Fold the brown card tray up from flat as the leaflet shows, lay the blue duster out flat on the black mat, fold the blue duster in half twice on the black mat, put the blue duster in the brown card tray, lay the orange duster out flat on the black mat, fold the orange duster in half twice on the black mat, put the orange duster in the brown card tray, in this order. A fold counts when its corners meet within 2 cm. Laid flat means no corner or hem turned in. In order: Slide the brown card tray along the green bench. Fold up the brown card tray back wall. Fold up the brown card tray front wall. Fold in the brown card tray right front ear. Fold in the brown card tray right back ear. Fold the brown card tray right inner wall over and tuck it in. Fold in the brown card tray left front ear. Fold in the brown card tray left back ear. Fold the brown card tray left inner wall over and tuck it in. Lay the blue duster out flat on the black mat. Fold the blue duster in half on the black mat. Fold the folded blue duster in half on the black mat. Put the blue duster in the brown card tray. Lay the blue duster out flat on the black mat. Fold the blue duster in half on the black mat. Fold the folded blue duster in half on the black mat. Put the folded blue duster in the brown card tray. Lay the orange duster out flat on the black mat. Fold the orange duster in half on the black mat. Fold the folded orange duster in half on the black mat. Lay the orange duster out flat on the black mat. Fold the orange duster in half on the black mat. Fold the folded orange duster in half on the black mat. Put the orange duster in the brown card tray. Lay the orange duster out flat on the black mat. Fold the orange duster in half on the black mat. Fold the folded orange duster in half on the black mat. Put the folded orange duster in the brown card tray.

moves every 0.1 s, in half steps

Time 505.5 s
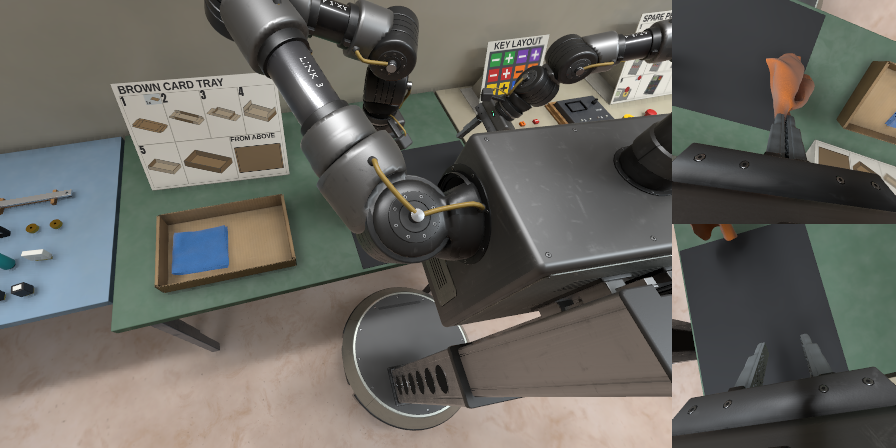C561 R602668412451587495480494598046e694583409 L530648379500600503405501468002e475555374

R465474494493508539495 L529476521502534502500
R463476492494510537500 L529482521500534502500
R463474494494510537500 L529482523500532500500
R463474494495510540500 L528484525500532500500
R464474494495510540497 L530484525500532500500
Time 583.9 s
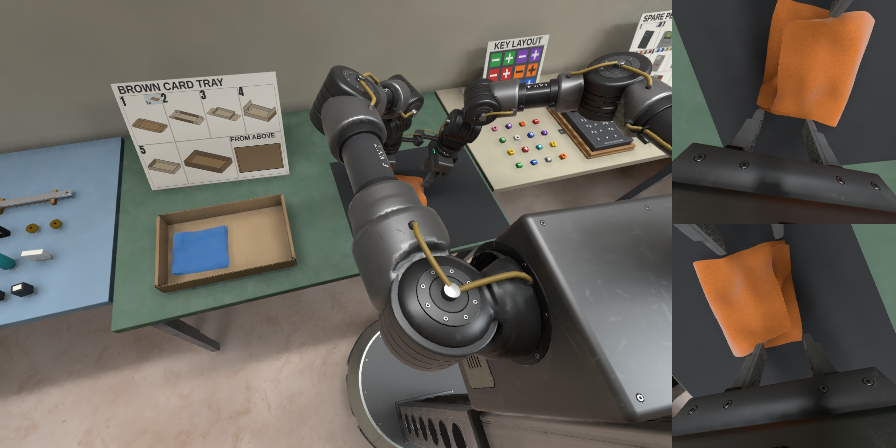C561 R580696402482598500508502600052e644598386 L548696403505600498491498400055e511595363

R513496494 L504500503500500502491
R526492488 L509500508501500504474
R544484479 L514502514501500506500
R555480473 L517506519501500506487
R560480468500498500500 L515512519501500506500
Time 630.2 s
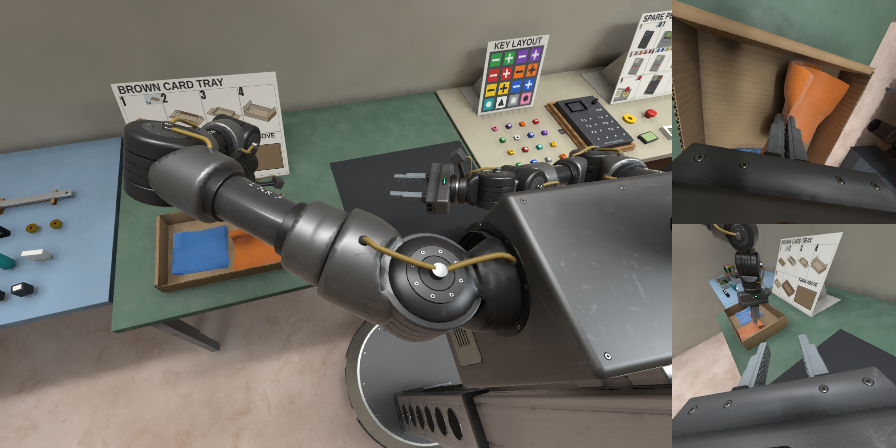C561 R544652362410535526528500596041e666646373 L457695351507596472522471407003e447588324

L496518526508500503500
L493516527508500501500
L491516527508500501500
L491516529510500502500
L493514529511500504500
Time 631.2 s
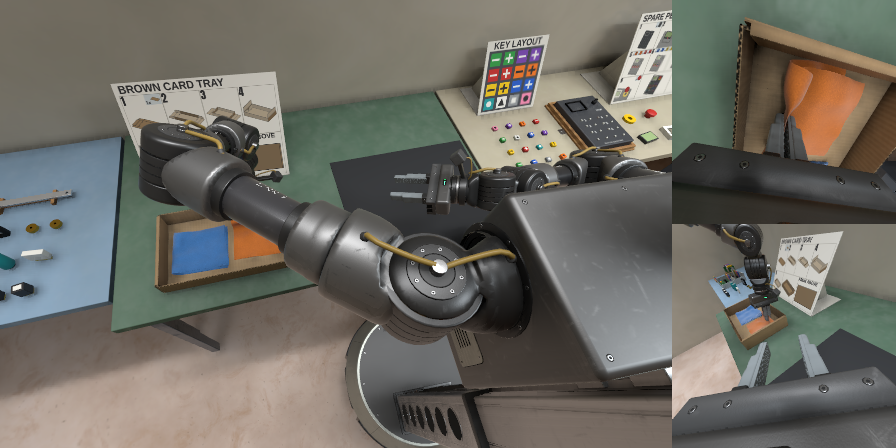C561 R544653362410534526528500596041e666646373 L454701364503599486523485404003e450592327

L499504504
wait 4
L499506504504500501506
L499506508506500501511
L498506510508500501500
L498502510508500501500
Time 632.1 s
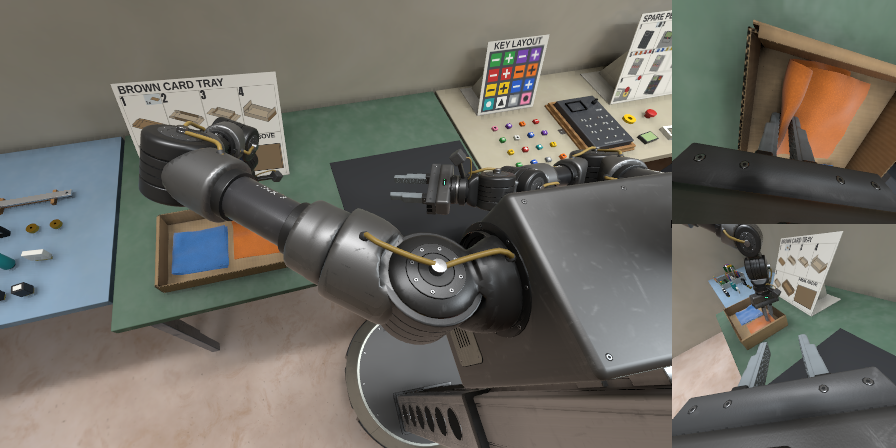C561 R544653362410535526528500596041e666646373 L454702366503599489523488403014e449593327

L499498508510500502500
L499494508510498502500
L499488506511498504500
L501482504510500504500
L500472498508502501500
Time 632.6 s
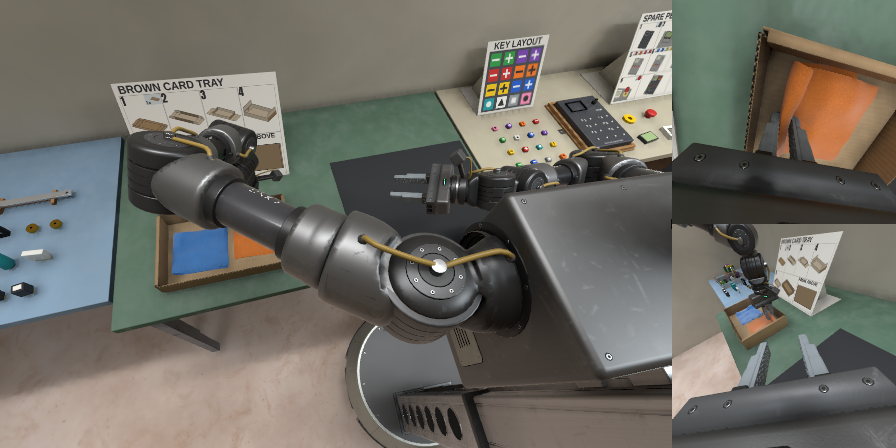C561 R544653362410535526528500596041e666646373 L454700368500600497524497403014e447591322

L501466494506500501500
L501474494504500501500
hold
hold
hold
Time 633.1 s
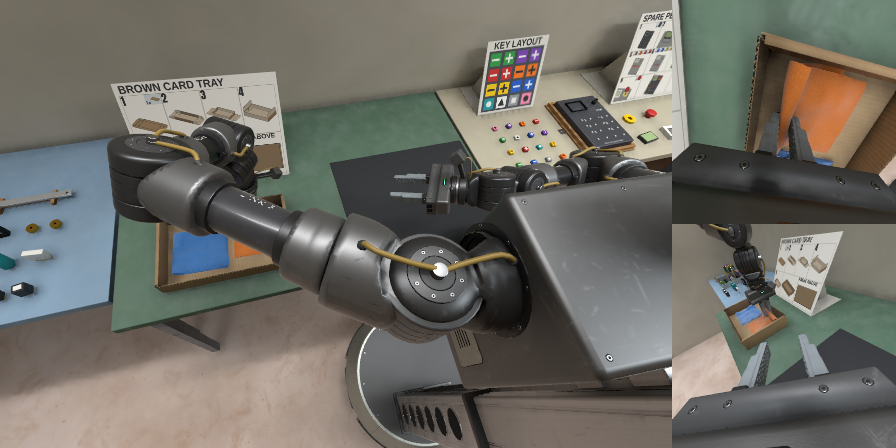C561 R544653362410534526528500596041e666646373 L454695367500600500523500403014e445589319

hold
hold
L502492490500500500504
L505486481500500500509
L508482465
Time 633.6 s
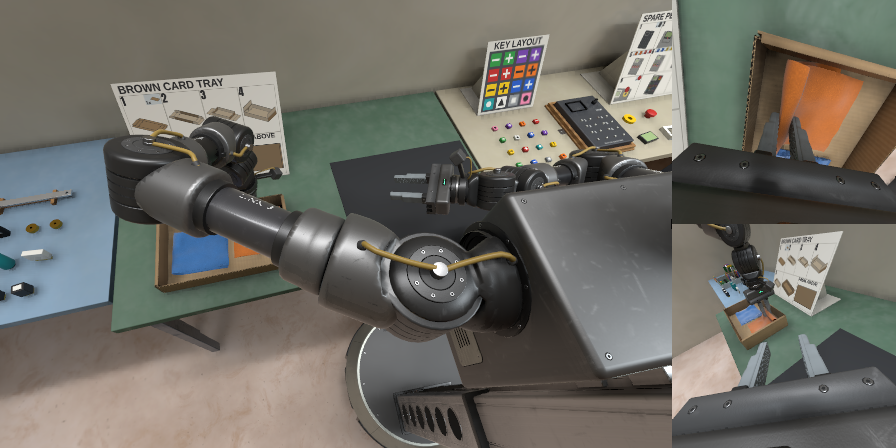C561 R544653362410535526528500596041e666646373 L454694365500600500523500403023e444588317

L514486452502500500503
L516492444
L516500440502500500503
L516506442502500500500
L516510442
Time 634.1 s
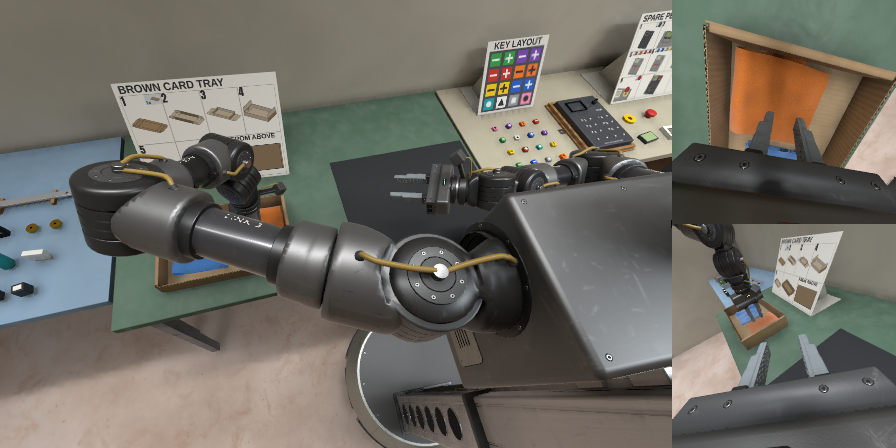C561 R544653362410535526528500596041e666646373 L457692353499600501523502403029e439588305

L516512444502500500500
L513514447
L511518457
L507516471500500500505
L505512485
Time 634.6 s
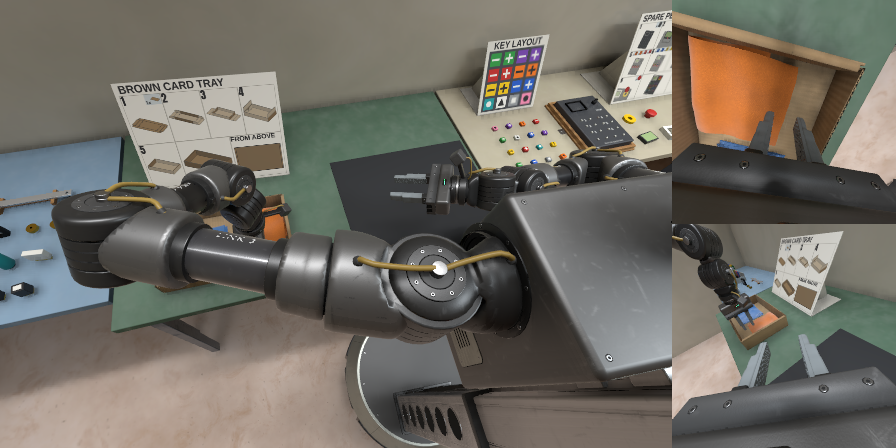C561 R544653362410535526528500596041e666646373 L461696341499600503523503403029e437590296

hold
hold
L500498500500500500497
hold
hold
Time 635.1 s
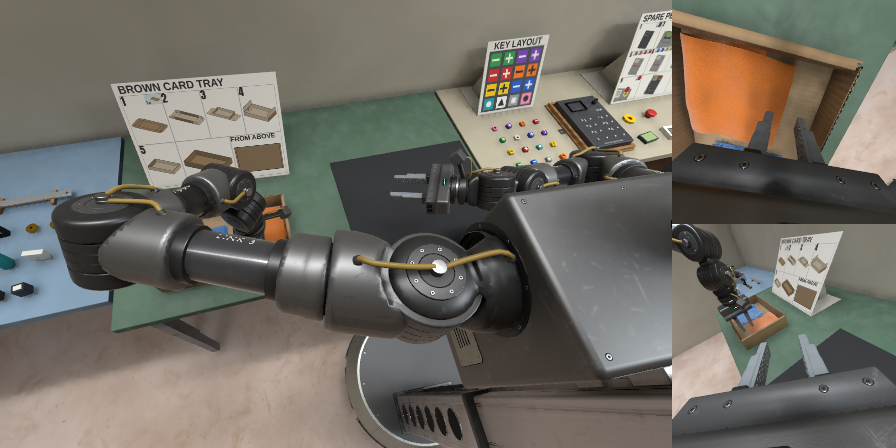C561 R544653362410535526528500596041e666646373 L461697340499600503523503403031e437590296

hold
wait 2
L500510502
L499518504
L497526504
R500500500 L495526503
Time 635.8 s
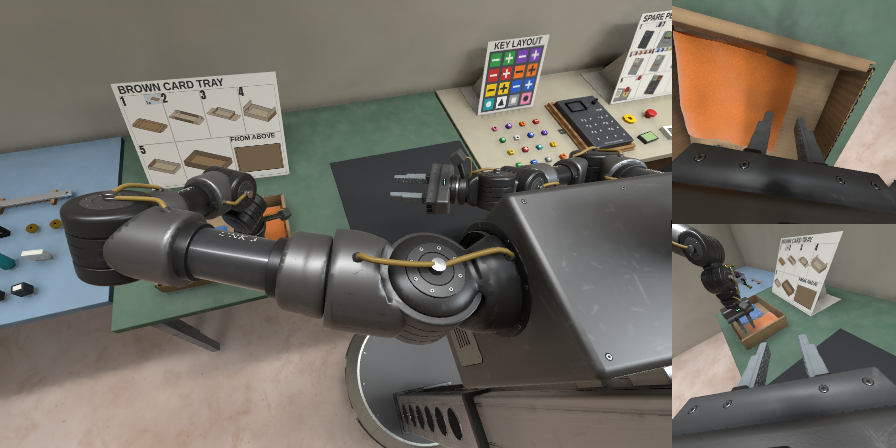C561 R544653362410535526528500596041e666646373 L460701341499600503523503403031e438591297

L495524503
L497520504
L500514502
L500508502
L500504500
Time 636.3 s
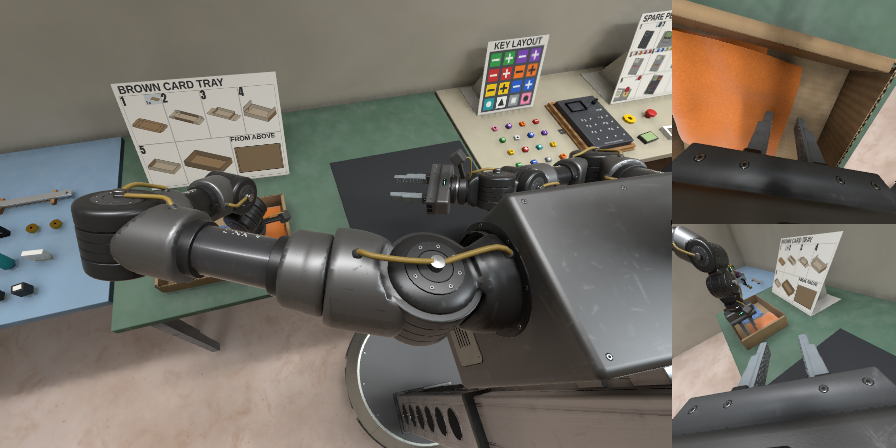C561 R544653362410534526528500596041e666646373 L460704341499600503523503403031e438593299

hold
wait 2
L500504502
L499506504500500500495
hold
L497506506502500500491
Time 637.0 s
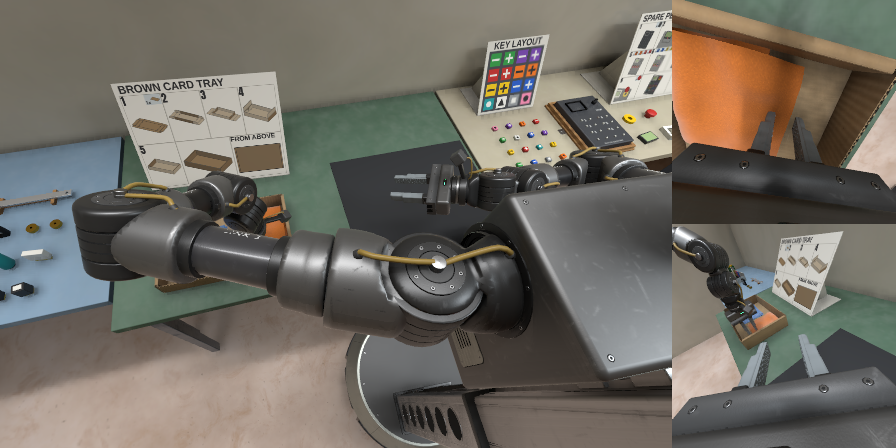C561 R544653362410534526528500596041e666646373 L460704342499600504523504403021e438593300

L497506504
L498506502500500500496
L497506504
L497506504498500500495
L499506504
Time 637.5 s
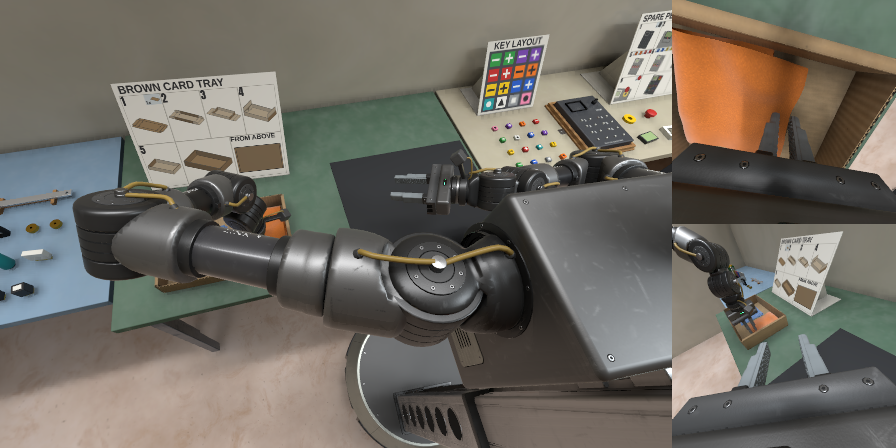C561 R544653362410534526528500596041e666646373 L459704343499600504523504403014e438594300

L499506506498500500495
L497506506
L497508508498500498496
L497508508
L498508510500500500495
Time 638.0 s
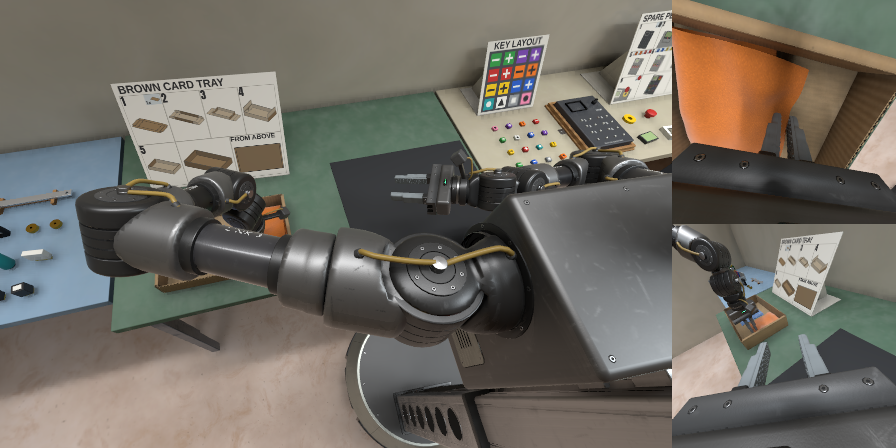C561 R544653362410534526528500596041e666646373 L459704344499600503524503403008e439594301

L498508510500500500495
L499510508
hold
hold
hold
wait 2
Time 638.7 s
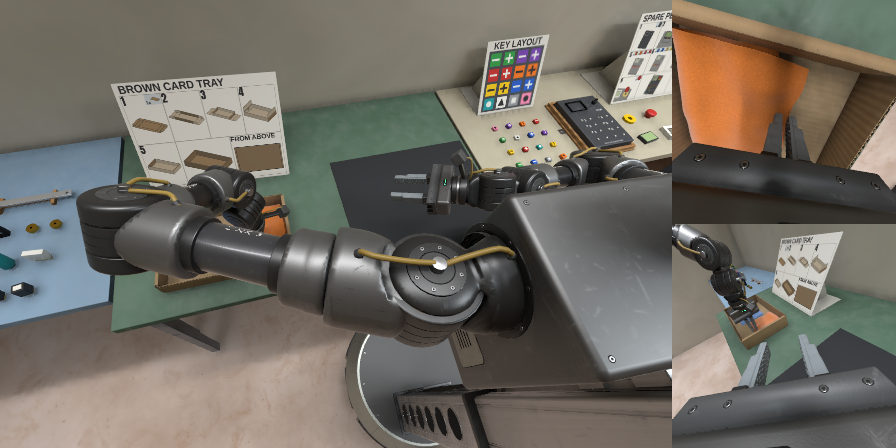C561 R544653362410534526528500596041e666646373 L459704345499600503523503403007e439593302

L500506498496500499507
L502500490494500499513
L502492488494500499500
L502482490498496500510
L502476500500484500500
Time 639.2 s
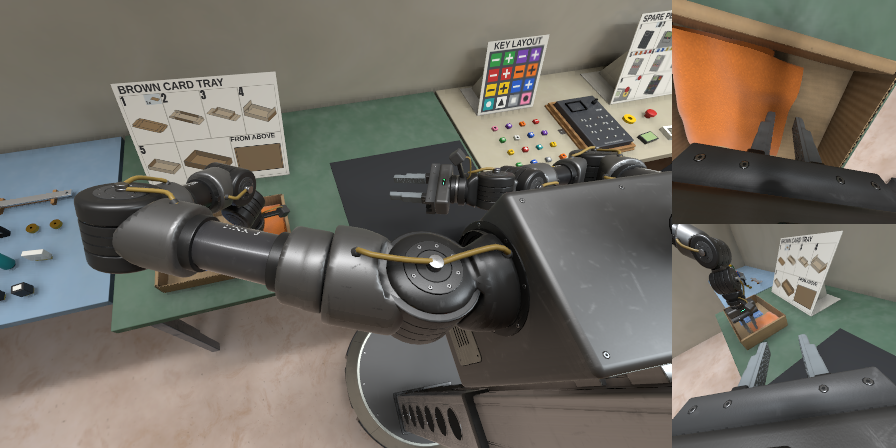C561 R544653362410535526528500596041e666646373 L459702343500600500524500403026e439593301

L501478506500470500506
L498484514500462500500
L497486516500458500507
L498488514500458500500
L498490512498458500508
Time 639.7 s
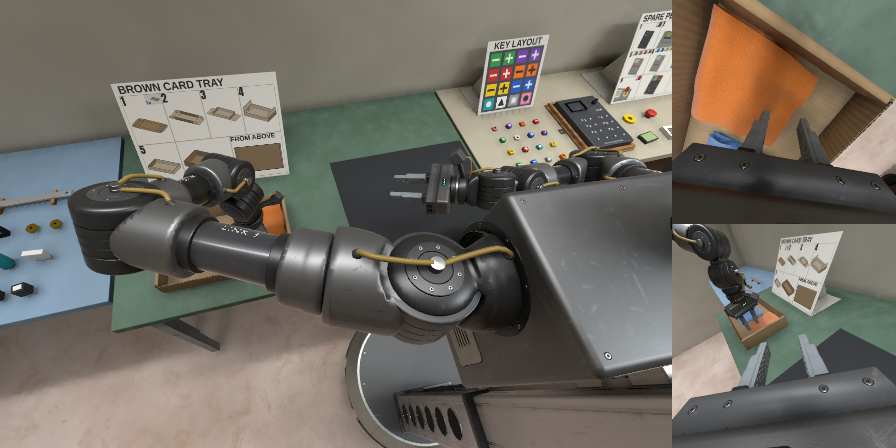C561 R544653362410535526528500596041e666646373 L459698346500600500550500413039e439592301

L498492512500460500500
L498494512500460500508
L498496512500460500500
L498498512500458500509
L498498514500458500500
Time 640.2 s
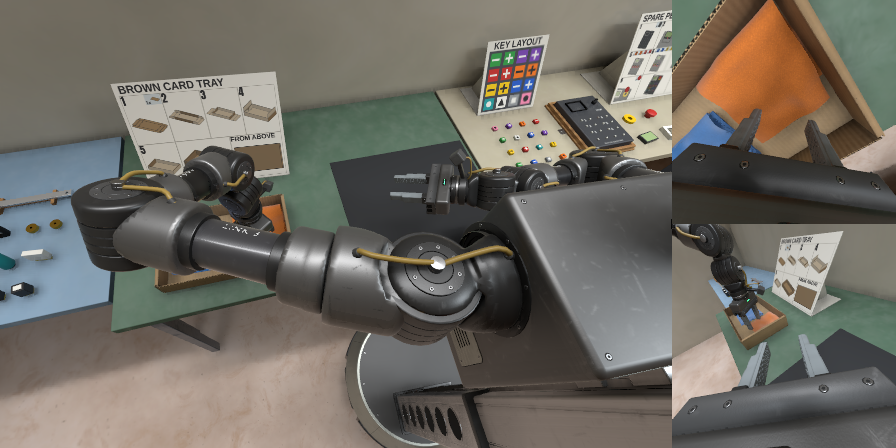C561 R544653362410535526528500596041e666646373 L458697348500600500577500436061e439592303

L500498514500458500508
L500498512500460500500
L500500510500460500508
L498502512500460500500
L498502512500458500507e504498515
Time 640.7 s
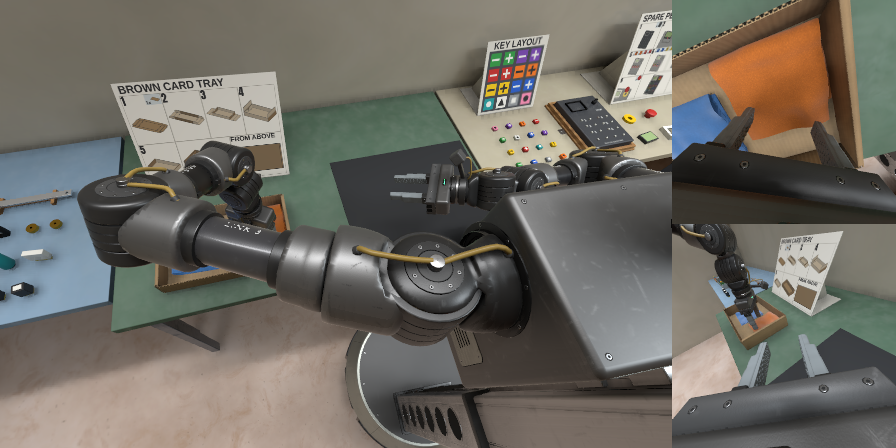C561 R544653362410535526528500596041e666646373 L458696351500600500594500467080e440593305

L498504512500458500500
L498504512500460500506
L498506510500460500500
L496508510500460500505
L498510510500460500500
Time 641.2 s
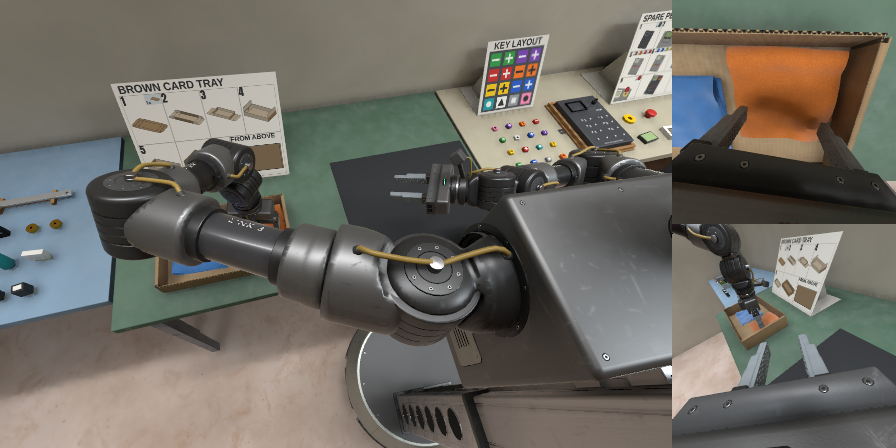C561 R544653362410534526528500596041e666646373 L457698355500600500600500506098e440594307

L498512510500462500500
L499508506500474500500
hold
hold
hold
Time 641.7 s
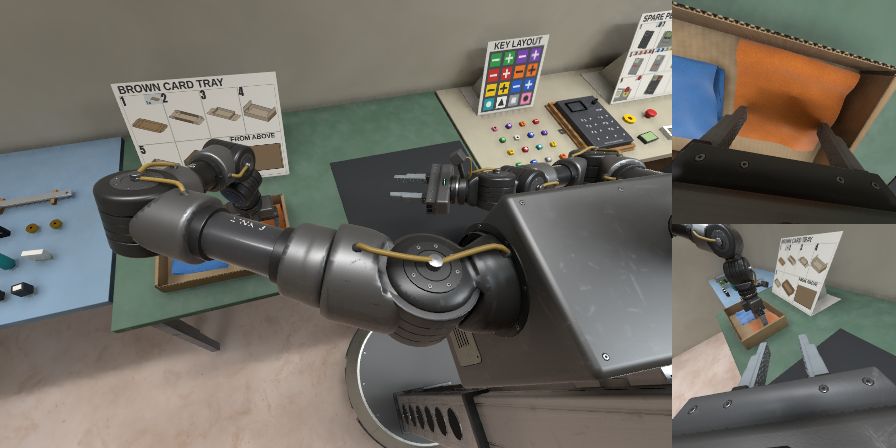C561 R544653362410535526528500596041e666646373 L457700356500600500597500524098e441595308

L500508500
L500516502
L500520500
L500516500
L500512498
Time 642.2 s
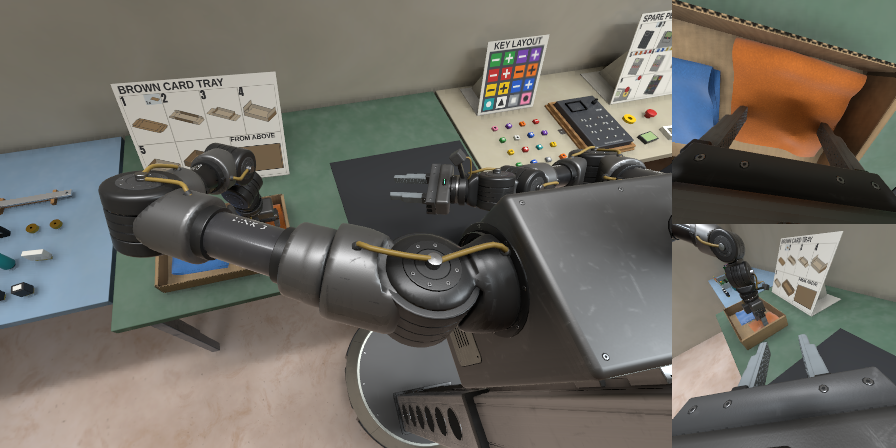C561 R544653362410535526528500596041e666646373 L457703356500600500597500524098e441597309

L502508500
L502504498
L501502496
L501502492
L502502488
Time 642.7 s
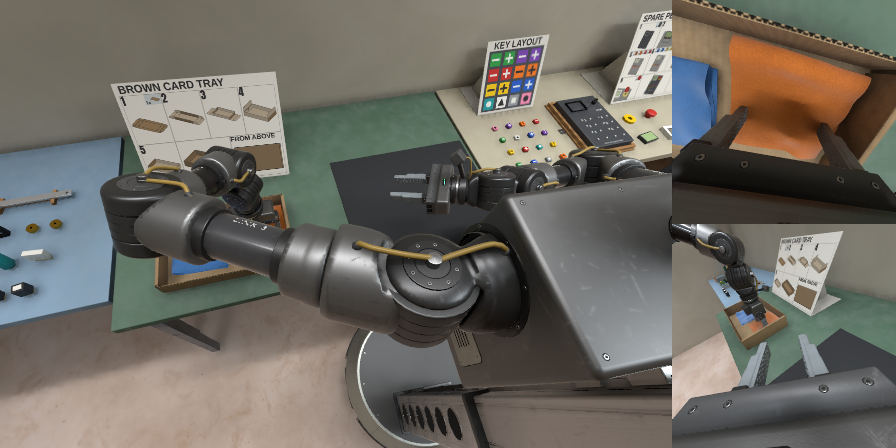C561 R544653362410535526528500596041e666646373 L457704355500600500597500524098e441598309

L501500484
L501500482
L501500482
L501500484
L500500486
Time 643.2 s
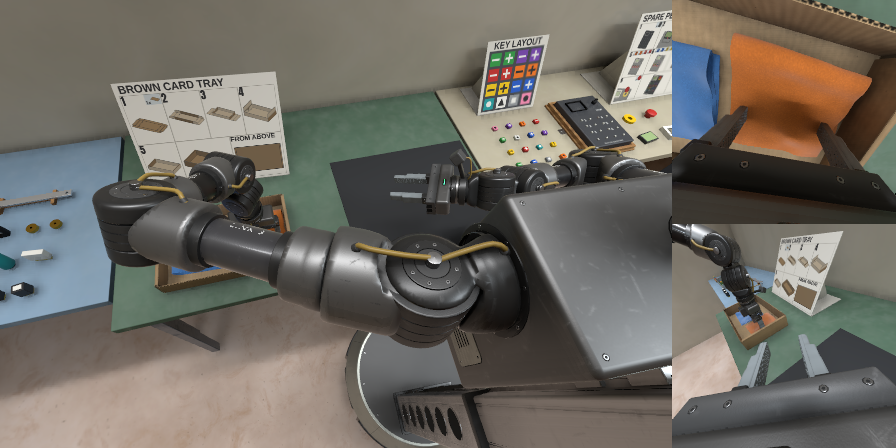C561 R544653362410535526528500596041e666646373 L457704351500600500597500524098e440597306

L502502488
L501502492
L501500494e500494502
hold
hold
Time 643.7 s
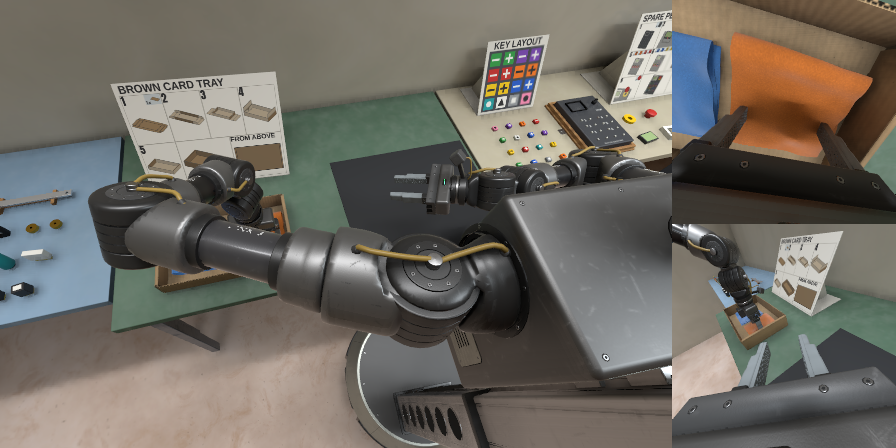C561 R544653362410535526528500596041e666646373 L458704350500600500597500524098e440596305

hold
hold
L500494498
L500488498
L501480496
L502476490
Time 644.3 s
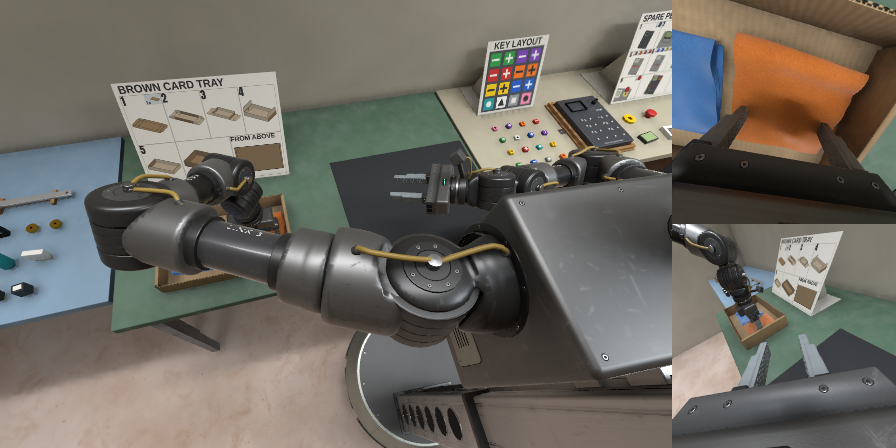C561 R544653362410535526528500596041e666646373 L458702349500600500597500524098e440595304

L506478475
L509484457
L511492447
L511498445
L511508447
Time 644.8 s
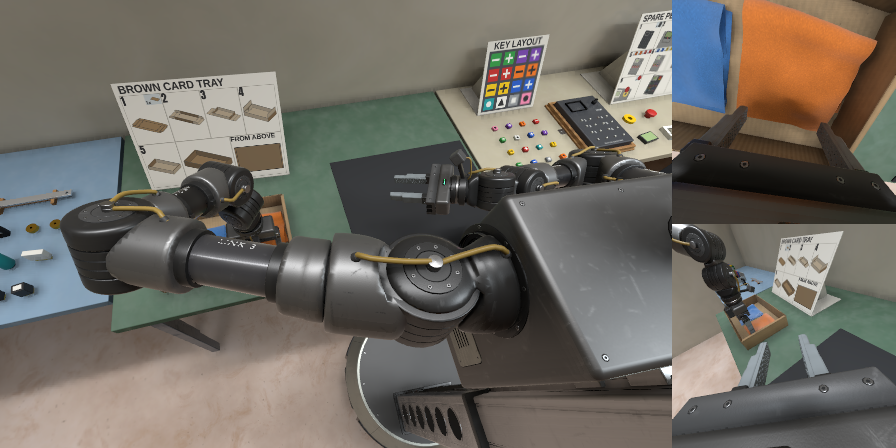C561 R544653362410534526528500596041e666646373 L459698341500600500597500524098e437594295

L510514453
L508522467
L505524483
L501522494
L500516500
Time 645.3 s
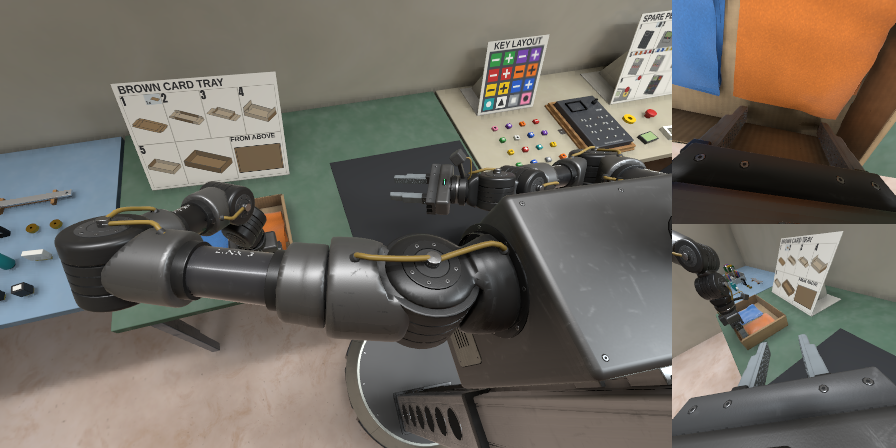C561 R544653362410535526528500596041e666646373 L461703332500600500597500524098e437595291

L500510500
L500506500
L502504502
L501502506
L500502512
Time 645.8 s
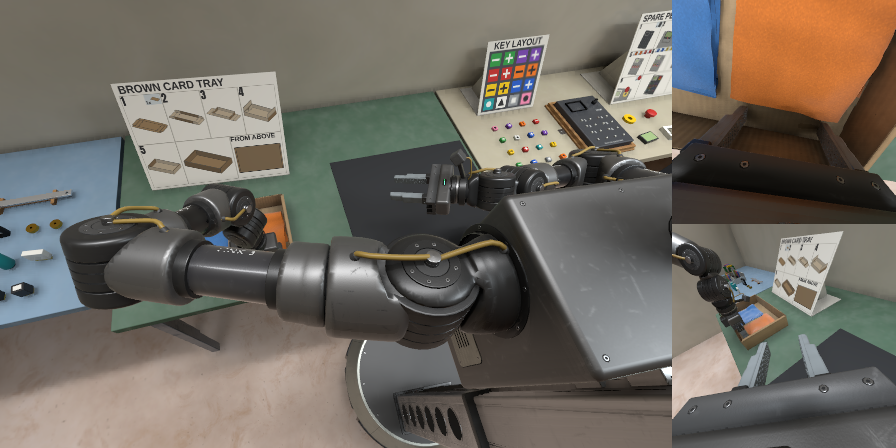C561 R544653362410534526528500596041e666646373 L461705332500600500597500524098e437596292

L500500514
L500500514
L500500512
L498500512
L498502512e504496515
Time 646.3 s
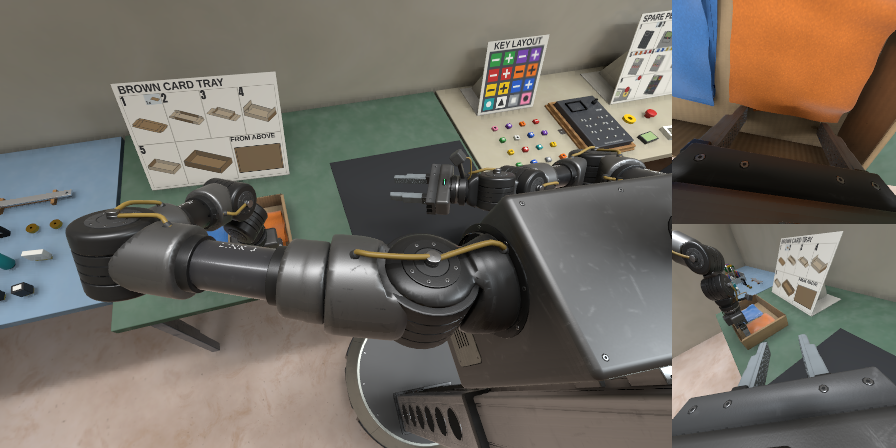C561 R544653362410535526528500596041e666646373 L461705336500600500597500524098e438597294

L498500512
L500500512
L501500508
L501500508
hold
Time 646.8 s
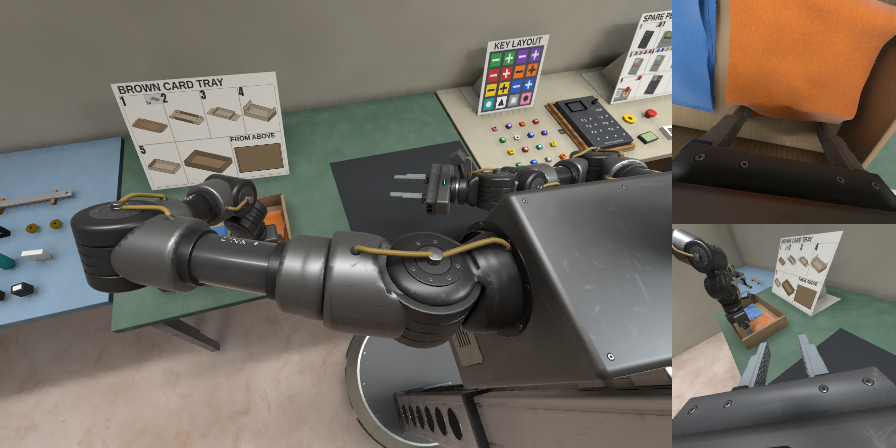C561 R544653362410535526528500596041e666646372 L461705338500600500597500524098e438596297

hold
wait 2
L498500500500498500500
L496500497500496500500
L496500497500494500500
L498500500500492500500
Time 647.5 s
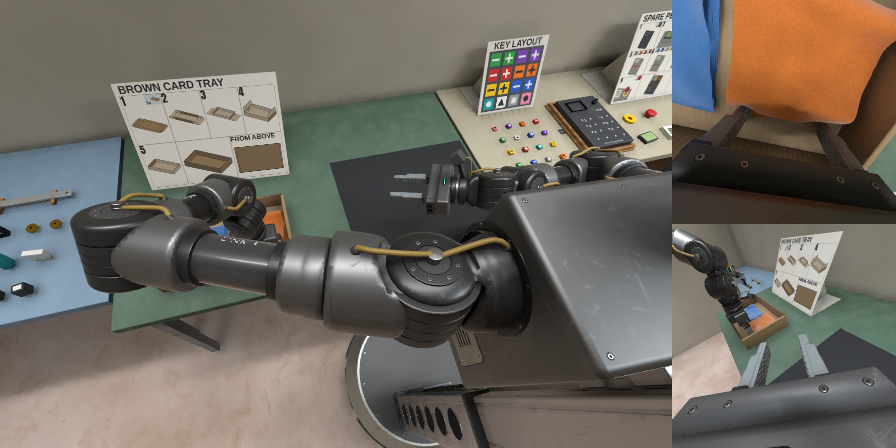C561 R544653362410535526528500596041e666646372 L460705338500600500597500526098e438596296

L500500502500490500500
L499500504500490500500
L499500504500490500500
L499502504500490500500
L499500504500490500500
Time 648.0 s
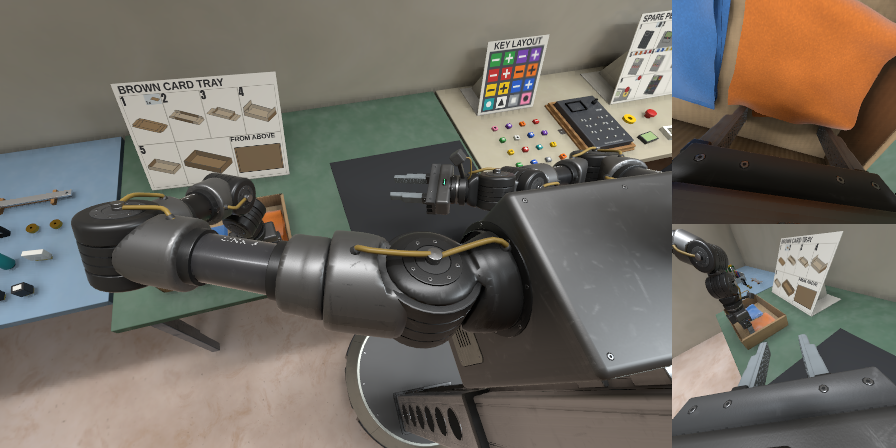C561 R544653362410535526528500596041e666646372 L460705339500600500594500534098e438596297

L499500504500492500500
L499500504500494500500
L500500502500496500500
hold
hold
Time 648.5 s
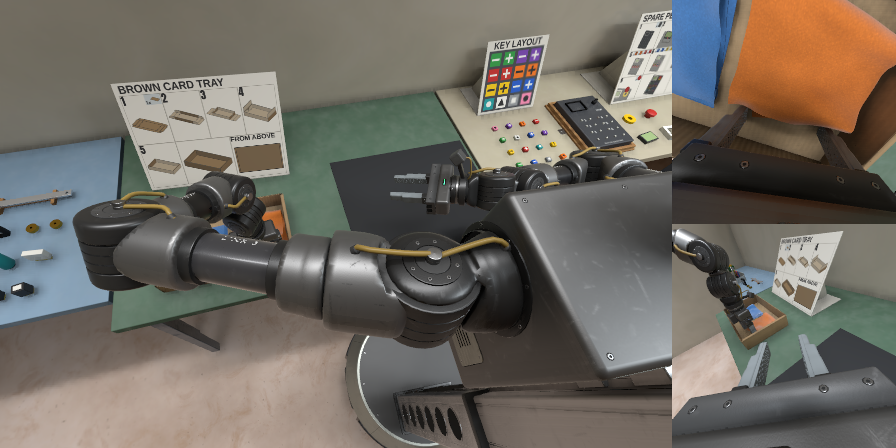C561 R544653362410535526528500596041e666646372 L460705340500600500592500538098e438596297

L501498496
L501494492
L501484492
L501476492500500500497
L497464491500504500500
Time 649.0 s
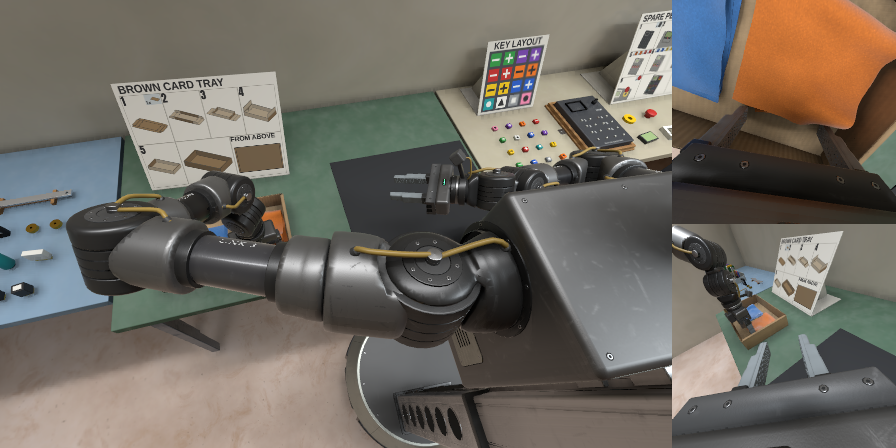C561 R544653362410535526528500596041e666646372 L460703338500600500592500538098e438595295

L492458490500508500492
L490462490500512500500
L488476486500512500500
L492488490500510500500
hold
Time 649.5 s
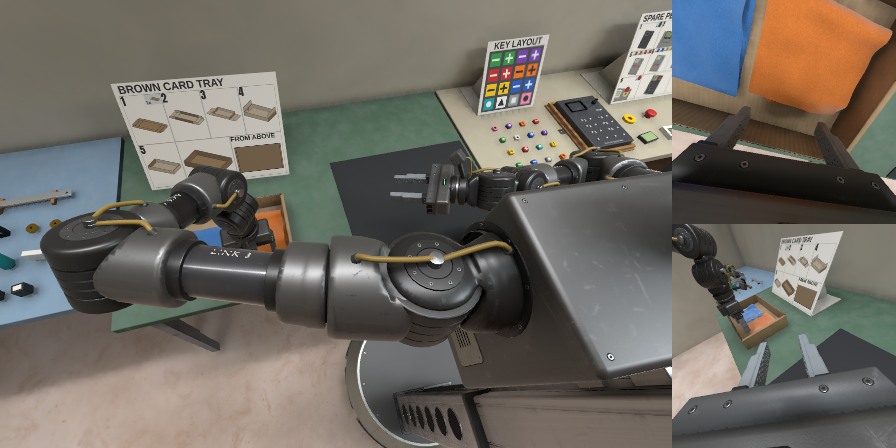C561 R544653362410535526528500596041e666646372 L458695335500600500595500531090e437592289

L500500500
hold
hold
L504504501500498500503
L508510503500498500495
L511518508500498500500
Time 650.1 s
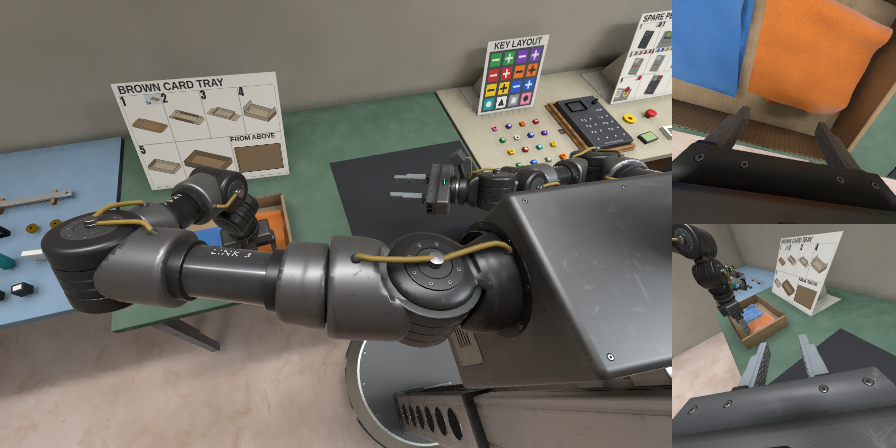C561 R544653362410535526528500596041e666646372 L458696336500600500595500531093e437592290

L515522509500498500489
L515524509500498498500
L513526506500498498500
L508522503
L504518501
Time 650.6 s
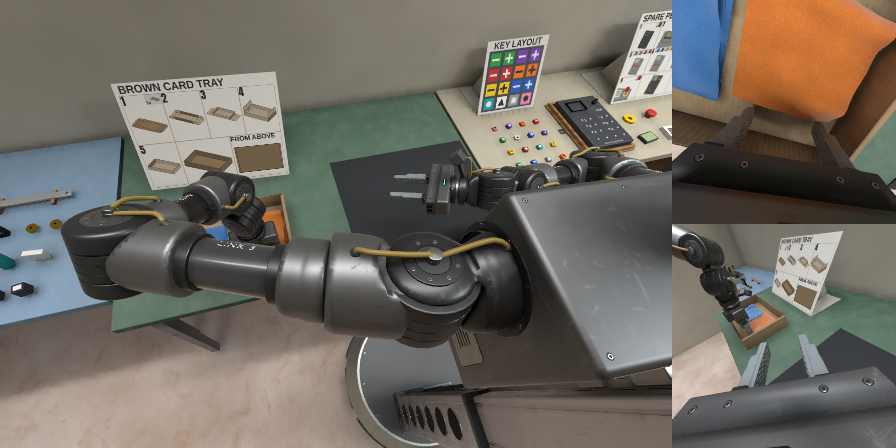C561 R544653362410535526528500596041e666646372 L461702338501600500595499532082e438595294

L500514500
L500514500
L500512500
L500508500500500500503
hold
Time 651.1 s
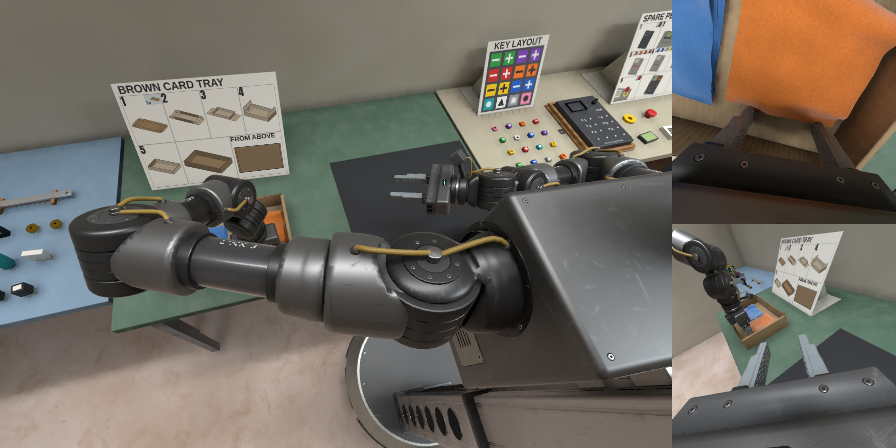C561 R544653362410535526528500596041e666646372 L461704338501600500595499532082e438597295

L498504500500500500508
L496504499500502500500
L494504497500502500506
L494504497
L494504497
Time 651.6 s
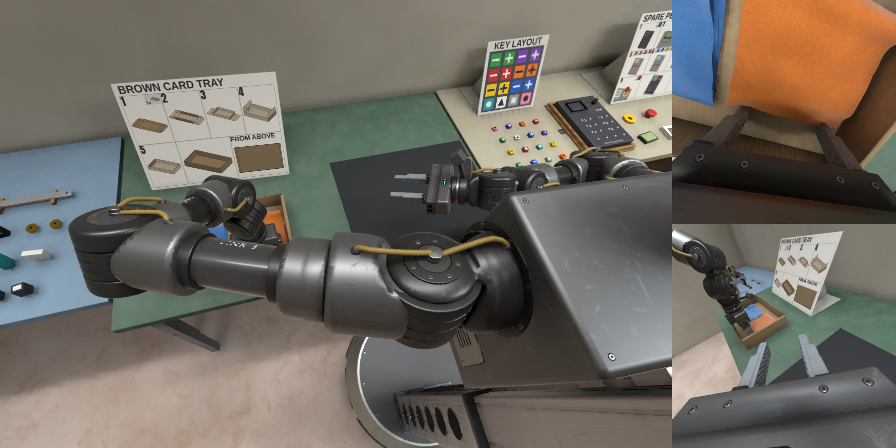C561 R544653362410534526528500596041e666646372 L461704338500600501595499531095e438597295

hold
hold
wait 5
L496504499500502500505
L494504499500502500509
hold
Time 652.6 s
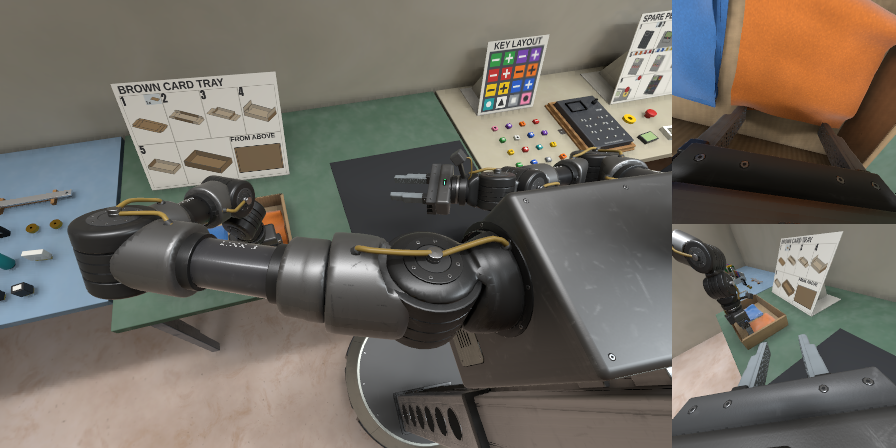C561 R544653362410534526528500596041e666646372 L460704338500600501595499530104e438596295

L494504497498500500504
L494504497
L494504497
L494504497500502500500
L494504497
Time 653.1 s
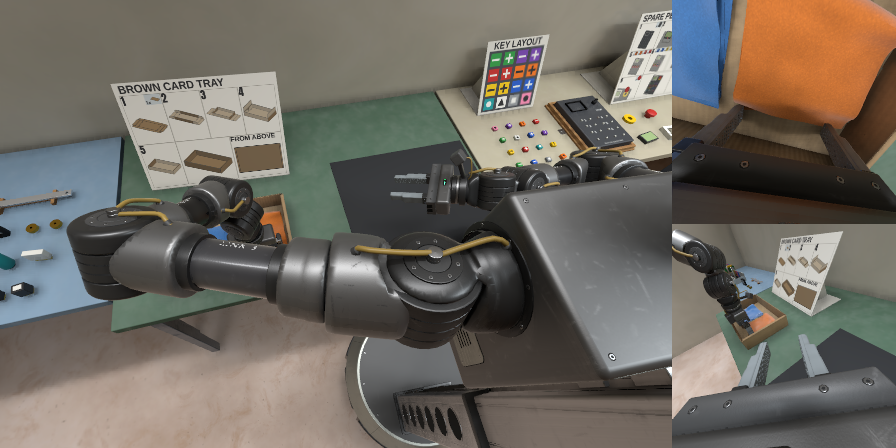C561 R544653362410534526528500596041e666646372 L459704337500600500595499530108e438596294

hold
hold
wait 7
L498498500
L498492498
L498482500
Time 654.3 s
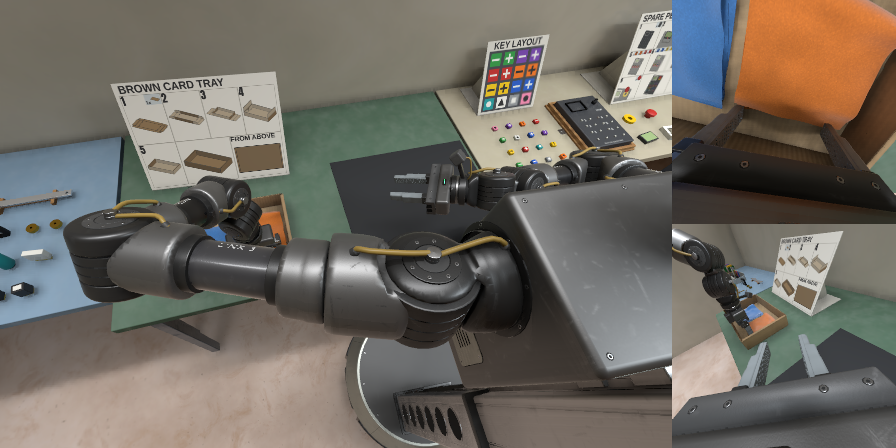C561 R544653362410535526528500596041e666646372 L458704337500600500596499530108e438596294

L500472500500500500490
L497458504500500500488
L491450503500498500467
L487456506e497478491
Re500502502 L485470506
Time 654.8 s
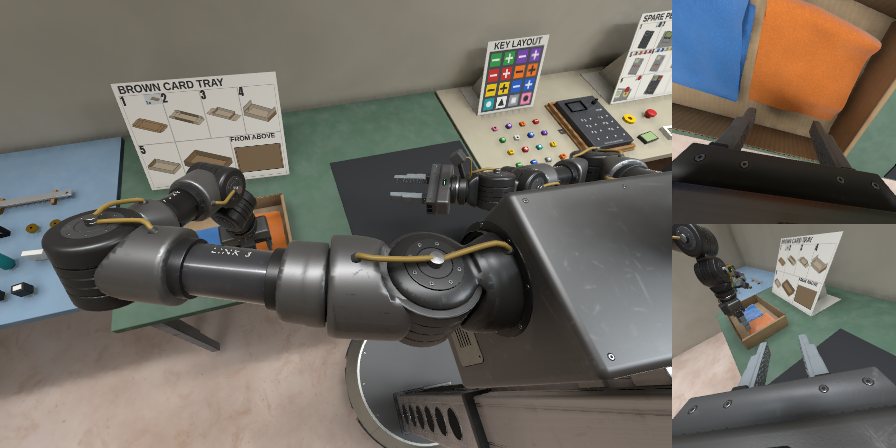C561 R544653362410534526528500596041e666646372 L457694338501600500595499530075e437592290

L489486504
L496496501498500502500
hold
hold
hold
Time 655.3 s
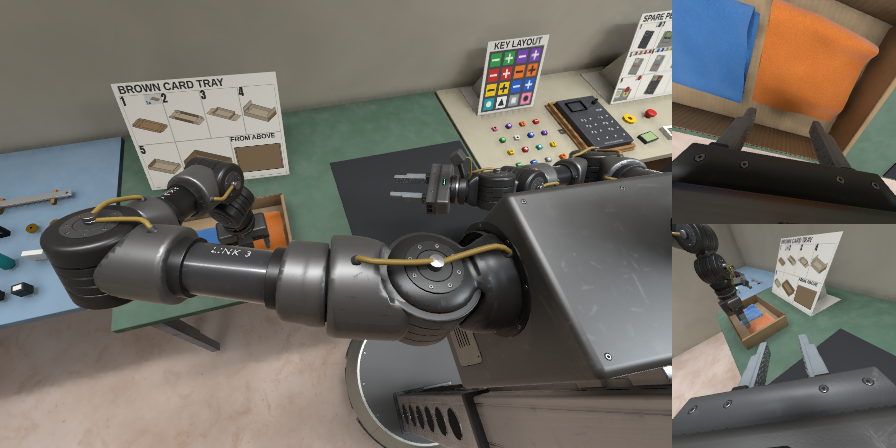C561 R544653362410534526528500596041e666646373 L456693338500600500595500530075e437591290

L498500500502508498503
L494500499503516496493
L492500501505528495500
L492500501505534495489
L490500500505538495500
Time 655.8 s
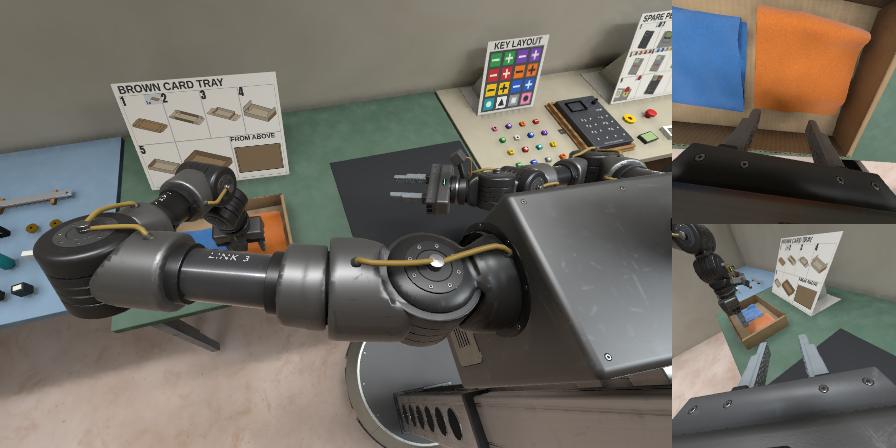C561 R544653362410535526528500596041e666646373 L454693338504600502599496511063e436591288

L490498500505540493495
L490500500505540493500
L490500498505540493495
L490502498505540495500
L490500500507540495496
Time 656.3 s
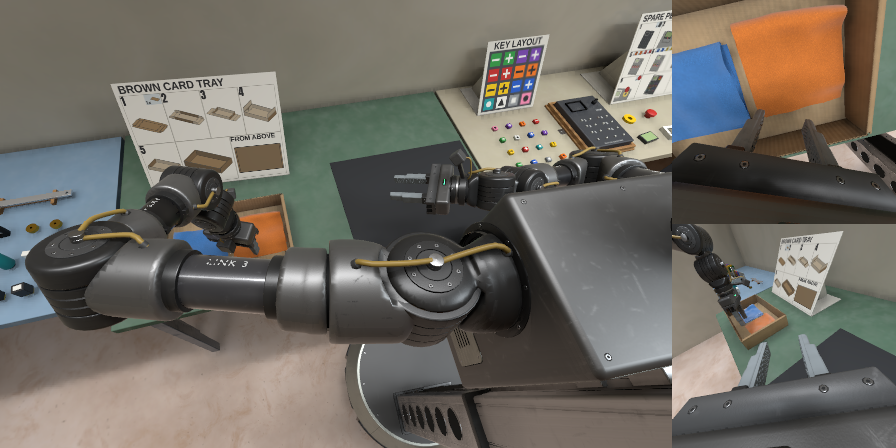C561 R544653362410535526528500596041e666646373 L452693338510599504597491476049e436591284

L492502501507538493500
L490502500507538493496
L490502498509540493500
L490502498509540493496
L492504499509538493500e498494498
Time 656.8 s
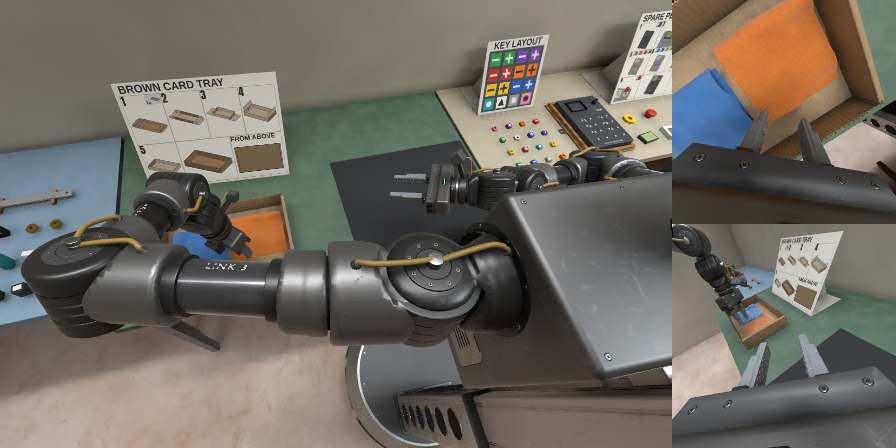C561 R544653362410535526528500596041e666646373 L449693338518598507582488445041e436591282

L492504499512538492497
L494504501512538492500
L492506499512538492497
L494508499514538492500
L492508499514536492497
